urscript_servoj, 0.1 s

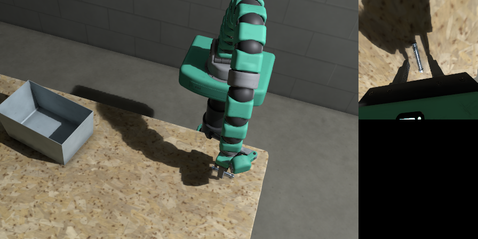R joints -12 11 -2 27 6 13 -71, 506 114 26, 0 0 -100, -99 16 0, 47. Torso joints 363. Camera 1334 146 1253, -62 -16 -77, -31 95 5
servoj([-0.2114, 0.1929, -0.0382, 0.4732, 0.0987, 0.2250, -1.2344])
rq_move(146)
set_torso([0.363])

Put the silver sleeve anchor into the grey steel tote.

servoj([-0.2136, 0.1973, -0.0368, 0.4762, 0.0977, 0.2157, -1.2340])
